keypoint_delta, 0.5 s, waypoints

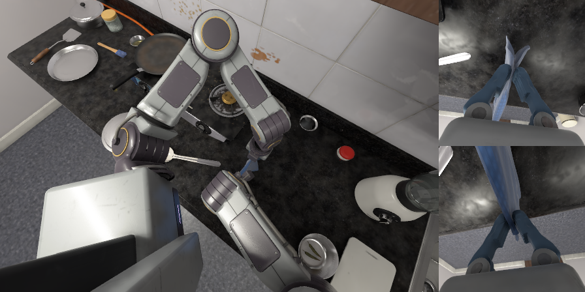R 18 590 48, 0 100 1, 80 0 -60, 3. L 128 589 192, 0 100 0, 80 0 -60, 3. Base. Camera 737, 0 93 36, 100 0 0

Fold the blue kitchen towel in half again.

R497501503503500495496500500 L496502502496499503503499497 B500500500
